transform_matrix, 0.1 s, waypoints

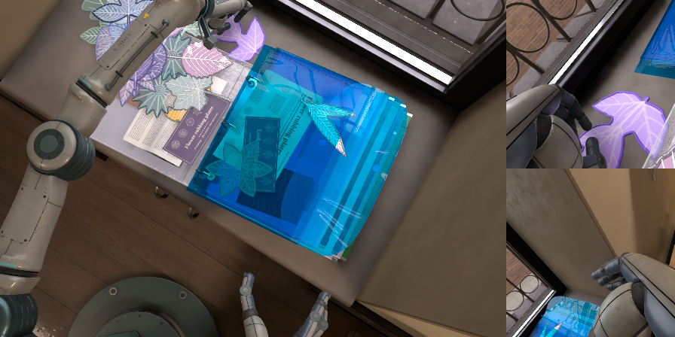R 503 40 1085, 57 73 -38, 77 -63 -7, 93, tips 15 -10 122, 21 103 119, 4 105 123, -13 105 119, -28 101 98. L 674 588 815, 0 1 -100, -98 -20 -1, 0, tips 18 -35 104, 19 -60 104, 7 -36 86, -9 -32 79, -18 -32 70. Camera 474 90 1821, 9 18 -98, 89 -45 0
right matrix: 0.292 0.770 0.567 0.503 0.250 -0.634 0.732 0.040 0.923 -0.073 -0.378 1.085; gripper: 0.093; thumb: 0.015 -0.010 0.122; index: 0.021 0.103 0.119; middle: 0.004 0.105 0.123; ring: -0.013 0.105 0.119; little: -0.028 0.101 0.098
left matrix: 0.196 -0.980 0.005 0.674 -0.980 -0.196 0.007 0.588 -0.006 -0.006 -1.000 0.815; gripper: 0.000; thumb: 0.018 -0.035 0.104; index: 0.019 -0.060 0.104; middle: 0.007 -0.036 0.086; ring: -0.009 -0.032 0.079; little: -0.018 -0.032 0.070

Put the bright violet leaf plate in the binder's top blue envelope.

right matrix: 0.292 0.770 0.567 0.503 0.250 -0.634 0.732 0.040 0.923 -0.072 -0.378 1.086
left matrix: 0.165 -0.986 0.020 0.672 -0.986 -0.165 0.011 0.586 -0.008 -0.022 -1.000 0.809; gripper: 0.009; thumb: 0.018 -0.028 0.104; index: 0.018 -0.068 0.106; ring: -0.009 -0.031 0.078; little: -0.018 -0.033 0.070
